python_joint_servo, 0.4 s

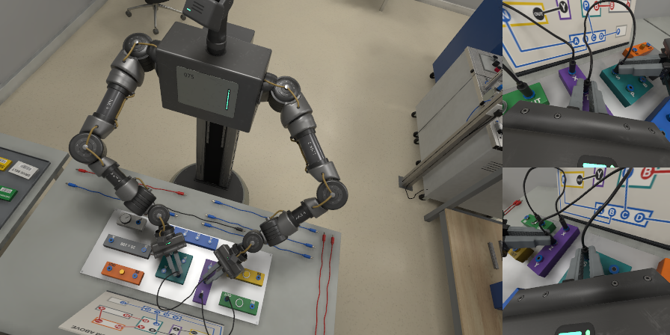R joints 68 11 -107 80 -1 -33 -92, 649 77 883, 66 56 -50, 64 -77 0, 11. L joints 67 45 -107 93 6 -13 -103, 643 187 882, 67 -56 -49, -64 -77 0, 12. Torso joints 780. Base. Camera 885 224 1986, -56 0 -83, -24 96 16
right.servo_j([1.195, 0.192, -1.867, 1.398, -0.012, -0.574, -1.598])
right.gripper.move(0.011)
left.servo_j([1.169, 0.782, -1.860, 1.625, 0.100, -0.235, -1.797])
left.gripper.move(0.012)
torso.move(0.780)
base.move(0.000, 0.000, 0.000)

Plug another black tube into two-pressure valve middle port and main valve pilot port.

right.servo_j([1.208, 0.196, -1.855, 1.412, -0.050, -0.578, -1.581])
right.gripper.move(0.000)
left.servo_j([1.185, 0.788, -1.858, 1.646, 0.071, -0.248, -1.784])
left.gripper.move(0.000)
